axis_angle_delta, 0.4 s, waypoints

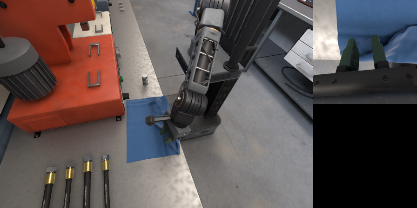R 424 505 51, 34 5 -94, 14 -99 0, 26. Camera 525 728 578, -15 -58 -80, -97 24 1

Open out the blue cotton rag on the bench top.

position: -0.2 0.4 -1.1; rotation: 0.13 -0.99 -0.03 7.6
